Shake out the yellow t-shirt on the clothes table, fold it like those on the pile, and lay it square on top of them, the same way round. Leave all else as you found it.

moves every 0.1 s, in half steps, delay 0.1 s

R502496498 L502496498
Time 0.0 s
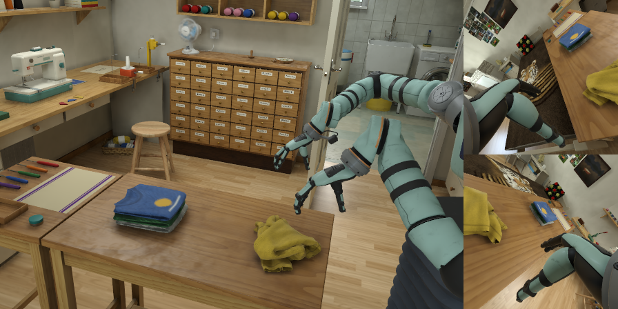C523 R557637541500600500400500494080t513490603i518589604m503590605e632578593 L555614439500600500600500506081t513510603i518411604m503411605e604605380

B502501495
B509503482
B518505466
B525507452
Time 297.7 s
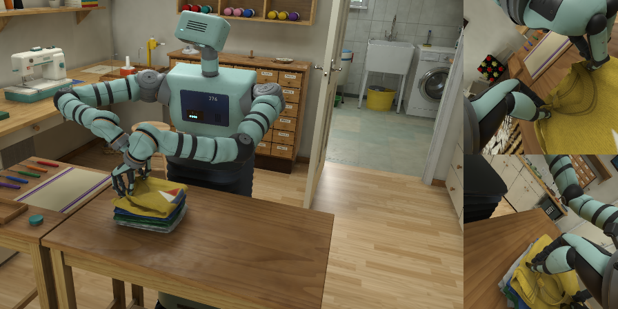C523 R436650539514599497596485478000t512533606i518542605m502540606e358608598 L429651509514599497597486478000t512469606i514457605m503457606e509616532

R486500499499500490500 L484500491496500492500
R488506499498500492500 L486504495496500492500
R492510500498500494500 L490508497496500494500
R496510502 L496510498498500496500
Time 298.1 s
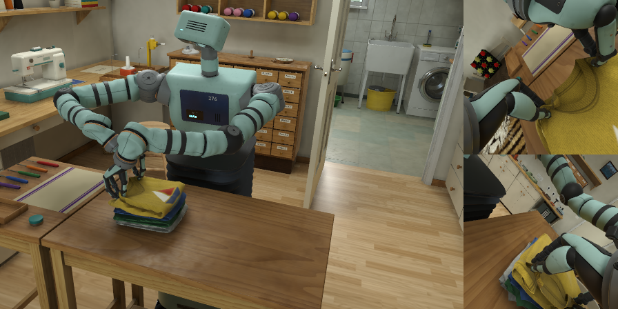C523 R433651539521598496595478478000t512533606i518542605m502540606e357610601 L425652507521598496595479478000t512469606i514457605m503457606e502612535

R498510502 L500510500
R500508502 L500508502
hold
hold
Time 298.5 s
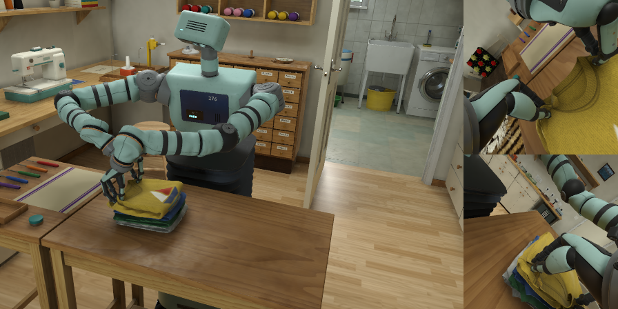C523 R432654539522597495595477478000t512533606i518542605m502540606e357611602 L424654507522597495595478478000t512469606i514457605m503457606e500612536

hold
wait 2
L506496502
hold
hold
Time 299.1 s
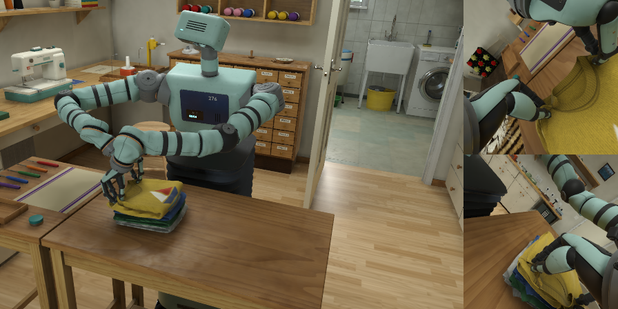C523 R432654539522597495595478478000t512533606i518542605m502540606e357611602 L425654507522597495595478478000t512469606i514457605m503457606e501612536

hold
hold
R504498504 L506496508
R506498506 L507498512
R506498506 L507498510
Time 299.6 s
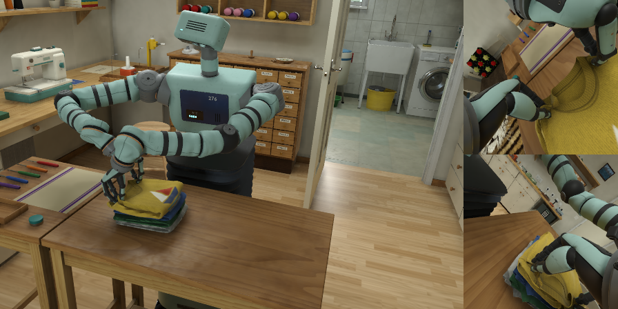C523 R432654539522597495595478478000t512533606i518542605m502540606e357611602 L425655508522597495595478478000t512469606i514457605m503457606e502613535

R504498508 L507498510
hold
hold
hold
